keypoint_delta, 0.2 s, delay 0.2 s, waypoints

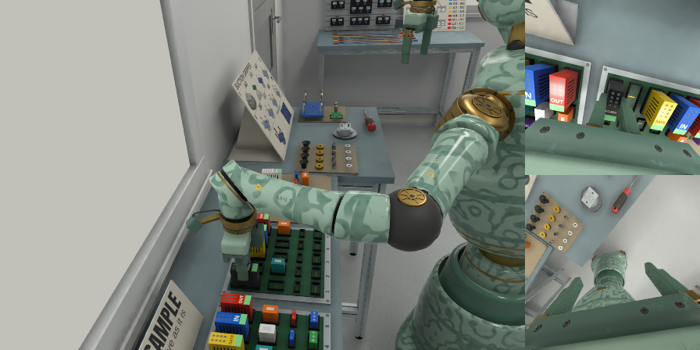R 440 317 1145, 0 100 0, 71 0 71, 110. L -70 574 554, 0 100 0, 14 0 99, 21. Base. Camera 621, -3 53 85, 100 6 0

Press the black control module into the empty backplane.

R500500500 L500498500500500511499500493 B500500500
